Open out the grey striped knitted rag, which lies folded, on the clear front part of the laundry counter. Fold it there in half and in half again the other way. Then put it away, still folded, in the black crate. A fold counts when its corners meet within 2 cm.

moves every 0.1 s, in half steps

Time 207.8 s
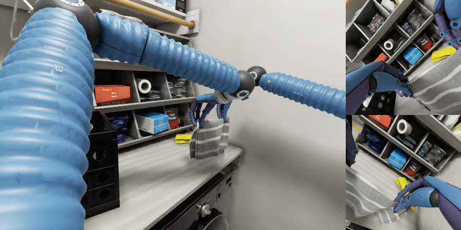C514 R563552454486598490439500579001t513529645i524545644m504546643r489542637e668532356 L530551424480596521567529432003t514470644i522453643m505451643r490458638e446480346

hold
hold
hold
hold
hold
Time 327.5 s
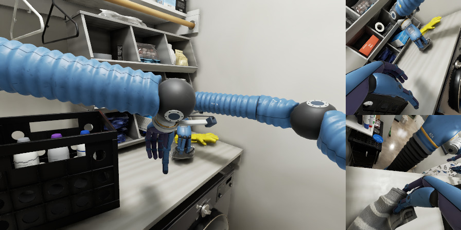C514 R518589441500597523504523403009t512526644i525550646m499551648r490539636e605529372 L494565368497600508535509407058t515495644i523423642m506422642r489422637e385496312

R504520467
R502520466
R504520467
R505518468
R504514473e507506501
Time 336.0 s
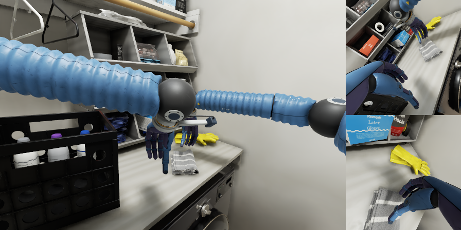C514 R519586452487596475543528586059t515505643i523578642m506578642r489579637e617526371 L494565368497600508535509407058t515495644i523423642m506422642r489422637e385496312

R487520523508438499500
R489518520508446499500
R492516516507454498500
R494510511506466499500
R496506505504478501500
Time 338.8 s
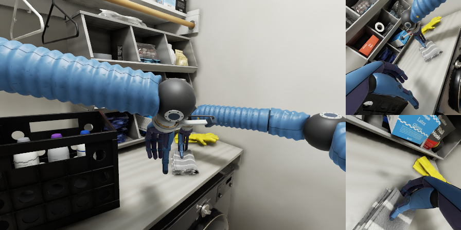C514 R516602456499596473501527596044t515512644i523570642m506570642r489570637e617538373 L494565368497600508535509407058t515495644i523423642m506422642r489422637e385496312

R502498491493500499500t500505500i500495500m500495500r500495500
R502498491493500499500t500505500i500495500m500495500r500495500
R501498493493500499500t500505500i500495500m500495500r500495500
R502498494492500501500t500505500i500495500m500495500r500495500
R504498493489500501500t501505500i500495500m500495500r500495500
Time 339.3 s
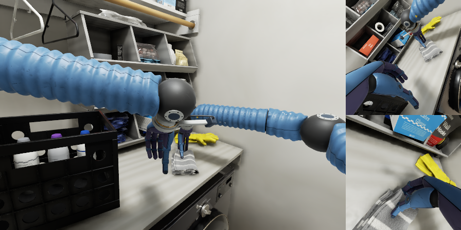C514 R516602455500594466501534594031t514518644i523563642m506564642r490563637e616539374 L494565368497600508535509407058t515495644i523423642m506422642r489422637e385496312

R504498493487500500500t501505500i500495500m500495500r500495500
R502500494487500500500t501505500i500495500m500494500r500495500
R499500494486500501500t500505500i500495500m500494499r500495500
R501500496487500500500t500505500i500495500m500494499r500495500
R504498495490500500500t501505500i500494500m500494499r500495500
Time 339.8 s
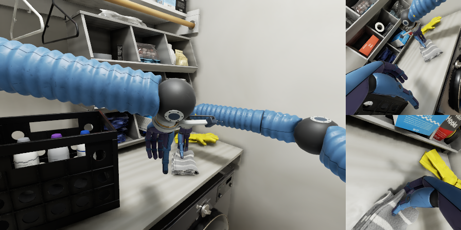C514 R516603453500589455501545589020t514522644i523556643m506557642r490555638e612541375 L494565368497600508535509407058t515495644i523423642m506422642r489422637e385496312

Rt501501500i500494500m500494500r500495500
R503498497t501500500i500493499m500494500r500495500
Ri500492499m500494499r500494500
Ri500492499m500493499r500494500
Rt500501500i499492499m500494499r500494499
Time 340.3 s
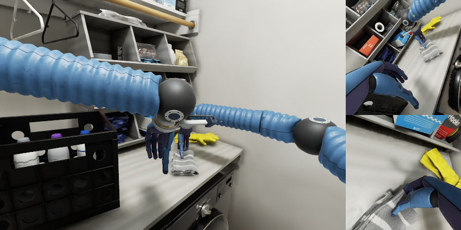C514 R516603453500589454501546589016t515519644i524550644m506549643r490547638e611542375 L494565368497600508535509407058t515495644i523423642m506422642r489422637e385496312

Rt500501500i499497498m500494499r500494499
Rt500501500m500493499
Rt500501500r500497500
Rt501510500i498492497m500497497
Rt501526500i496485494m500494495
R502492494t502541497i495479490m499490493
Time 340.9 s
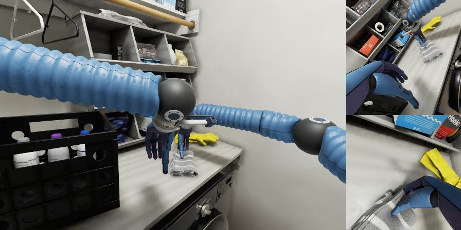C514 R516603453500589454501546589014t514518644i523547642m506546642r489543638e611542375 L494565368497600508535509407058t515495644i523423642m506422642r489422637e385496312

R504478493t503543496i494478488m499489493
R503462490i496478488m499488493
R502454488t504541495
R501452486
R503452487i494478488
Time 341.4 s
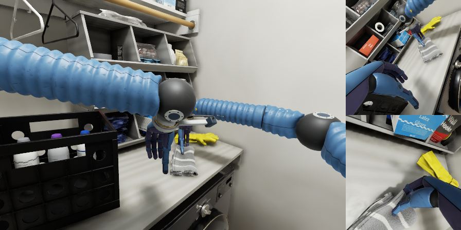C514 R516596452500589454501546589010t514522645i523547643m506546642r489544639e612537374 L494565368497600508535509407058t515495644i523423642m506422642r489422637e385496312

R505452488
R503460490
R502470491t503541494m499487493
R502482494
Rt503542495
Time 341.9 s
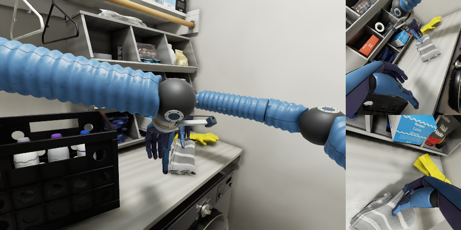C514 R516586449500589454501546589010t514522644i525546643m504547643r489544639e613533373 L494565368497600508535509407058t515495644i523423642m506422642r489422637e385496312

Ri492478488m501486493
hold
hold
hold
R503476484497500500500t503541494
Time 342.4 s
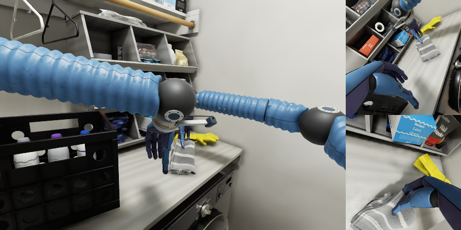C514 R516586449500589454501546589009t515523645i525546643m507547643r489544639e613533373 L494565368497600508535509407058t515495644i523423642m506422642r489422637e385496312

R502458473
R502442463496500502500
R503440458494500501500
R502434460493502499500t503542494
R501434464492502501500
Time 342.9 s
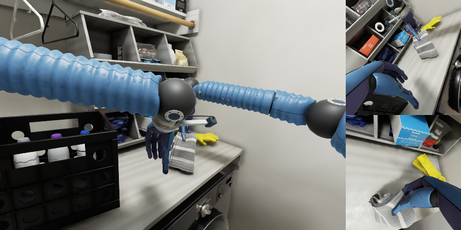C514 R516573441499587451502549587009t514522645i525546643m507546643r489544639e616526371 L494565368497600508535509407058t515495644i523423642m506422642r489422637e385496312

R501434467492504501500
R503432468492504501500i492477488
R503430468490506500500
R504434470490506500500e486472491
R503446477492504501500
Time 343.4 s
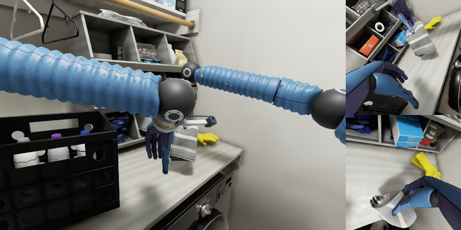C514 R515556433497583445506555583009t514522645i524546644m507546643r489544639e616518369 L494565368497600508535509407058t515495644i523423642m506422642r489422637e385496312

R504462483494504501500i493477487
R503478490
hold
hold
hold
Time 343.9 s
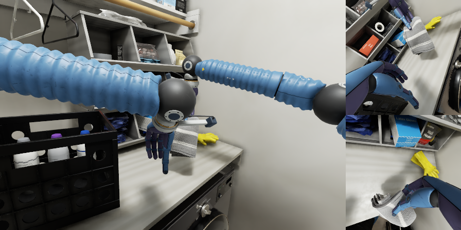C514 R516551431495582443507557582009t513522645i523546644m507546643r489544639e616516368 L494565368497600508535509407058t515495644i523423642m506422642r489422637e385496312

hold
hold
hold
hold
hold
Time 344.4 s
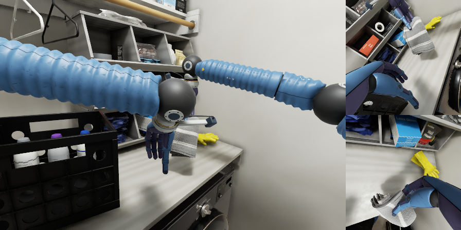C514 R516551431496582443507557582009t513522645i523546644m507546643r489544639e616516368 L494565368497600508535509407058t515495644i523423642m506422642r489422637e385496312

hold
hold
hold
hold
hold
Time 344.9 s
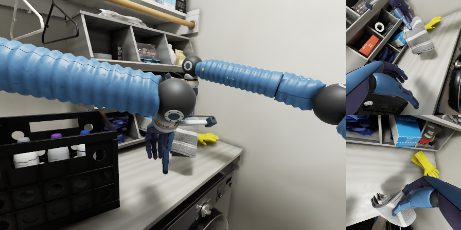C514 R516551431496582443507557582009t513522645i523546644m507546643r489544639e616516368 L494565368497600508535509407058t515495644i523423642m506422642r489422637e385496312

hold
hold
hold
hold
hold
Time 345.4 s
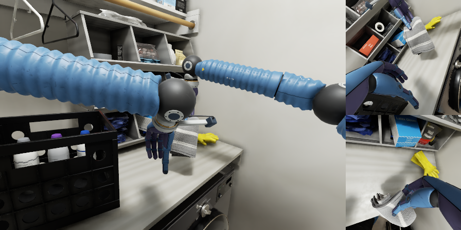C514 R516551431496582443507557582009t513522645i523546644m507546643r489544639e616516368 L494565368497600508535509407058t515495644i523423642m506422642r489422637e385496312

hold
hold
hold
hold
hold
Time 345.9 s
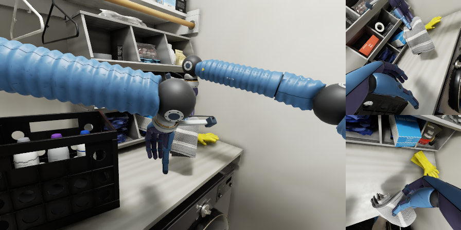C514 R516551431496582443507557582009t513522645i523546644m507546643r489544639e616516368 L494565368497600508535509407058t515495644i523423642m506422642r489422637e385496312

hold
hold
hold
hold
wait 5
R495480491496506502500 L503484487
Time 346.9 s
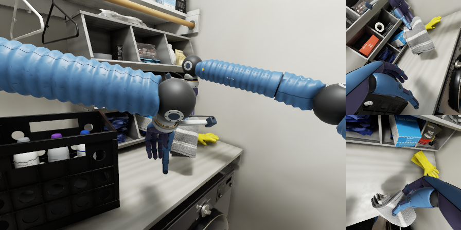C514 R516551431496582443507557582009t513522645i523546644m507546643r489544639e616516368 L494565368497600508535509407058t515495644i523423642m506422642r489422637e385496312

R484460484495512503500 L503470471500500497500e491494480
R473436476492518504500 L504452454498502496500e483492468
R464420468489524504500 L503440443497504495500e481492461
R461410465486528504500 L502436437497504495500e480494458
R463410467486530504500 L502434437497502495500e480494458
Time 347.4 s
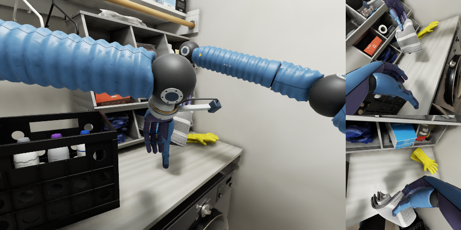C514 R507535425482577439519564574009t513522645i523546643m507546643r489544639e609509366 L494553357501600507533506406058t515495644i523423642m506422642r489422637e382493303

R463412467485528506500e453458482 L504434439497502495500e483496460
R463412467486528507500e453446475 L505434440497502495500e483496460
R458414463486530507500e452454476 L504434441497504495500e483498460
R452422461486530507500 L503436440497504495500
R443430456485530509500 L502438444497502495500
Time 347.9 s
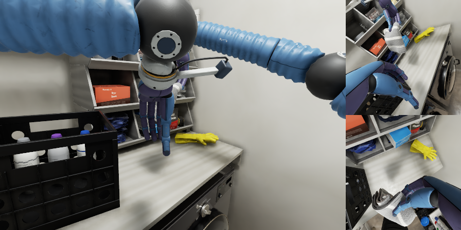C514 R494513416462568437534573559009t512522645i523545643m507546643r489544639e600497360 L495537341506600504531502405058t515495644i523423642m506422642r489422637e378491292

R437438454485530509500e454474483 L502444450497502495500
R430450453484528510500e457468477 L503448456497504495500
R425458449485528511500 L502452460497504495500e486514489
R422470447487526513500 L502456466e489518504
R419480447486526514500 L502462473498502496500e490518502
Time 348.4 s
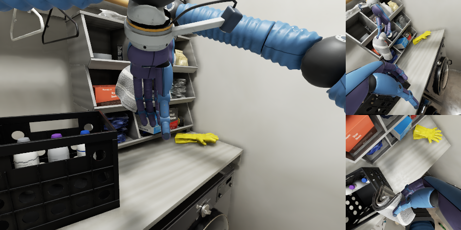C514 R473501404441556442540583540009t511522644i523545643m507546643r489544639e592490356 L495524330511599502529499404058t515495644i523423642m506422642r489422637e376491287

R420486450486526514500 L503464477498502496500
R419488447486526514500 L502464476497502495500
R416490444487524513500 L503466474
R416494444487524513500 L502466473498502496500
R416502444489522514500 L502468476
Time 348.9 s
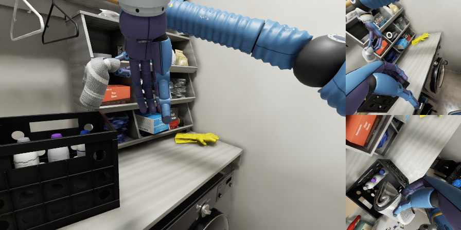C514 R449498391423542452537591520008t510522644i523545643m507546643r489544639e586490355 L495515324515599500527496404058t515495644i523423642m506422642r489422637e375491284

R419512447490520512500e468506497 L502470478500502497500
R429526454492514509500e466510498 L504474483498502499500
R441538462495508509500 L503480487
R456538472498506506500 L502488491
R473526483497504503500 L504490493
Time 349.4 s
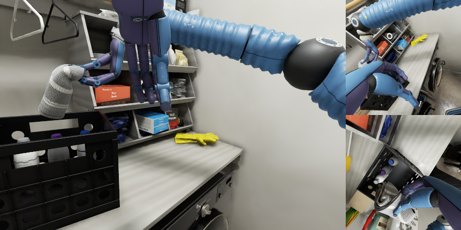C514 R430506381415533460532594511008t510522644i523545643m507546643r489544639e581492355 L494510321516599499526495403058t515495644i523423642m506422642r489422637e375490283

R489510488
hold
R504496495500500503500
R504496498
hold
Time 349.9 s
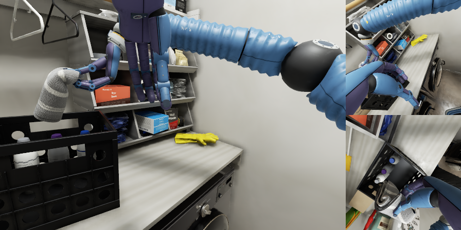C514 R429507380414532460531595510008t510522644i523545643m507546643r489544639e580493355 L495510320516599499526495404058t515495644i523423642m506422642r489422637e376490283

hold
hold
hold
hold
hold
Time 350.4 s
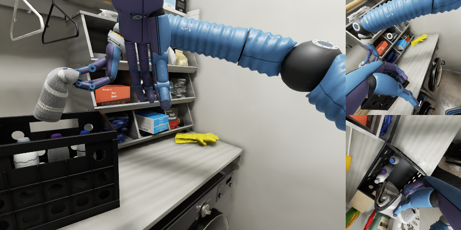C514 R428507380414532460531595510008t510522644i523545643m507546643r489544639e580493355 L494510320516599499526495404058t515495644i523423642m506422642r489422637e375490283

hold
hold
hold
hold
hold
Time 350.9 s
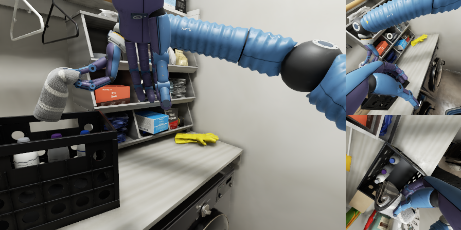C514 R429507380414532460531595510008t510522644i523545643m507546643r489544639e580493355 L494510320516599499526495404058t515495644i523423642m506422642r489422637e376490283

hold
R496514492
R487534487
R477550484
R474556484
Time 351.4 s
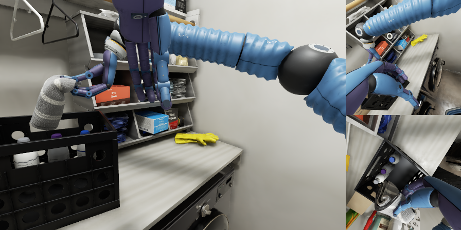C514 R426514378414532460531595510008t510522644i523545643m507546643r489544639e579496357 L495510320516599499526495403058t515495644i523423642m506422642r489422637e375490283

R474560481498500499500
R474560481e469524506
R472560480
R475558480501500498500
R475560480503498497500
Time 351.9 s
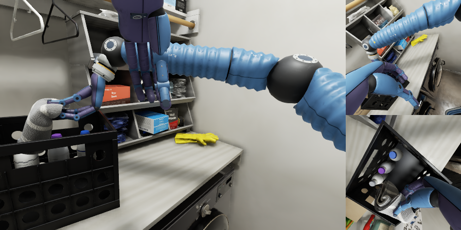C514 R418529375415533460532594510008t510522644i523545643m507546643r489544639e574501358 L494510320517599499526495404058t515495644i523423642m506422642r489422637e376490283

R474560478504496495500
R471558479505496497500m498485492
R472556480507496495500
R474558478507496495500
R474556478507496495500
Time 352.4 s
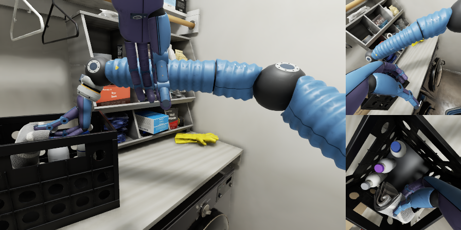C514 R411546370418539458536592515008t511522644i523545643m509546643r489544639e566506358 L494510320516599499526495403058t515495644i523423642m506422642r489422637e376490283

R474554478507496495500e452542502
R477550481507498495500t506542494i493477487e455540502
R481540485504498495500e461530497
R489524488503498497500e468518495
R498510493t506543494m496484492
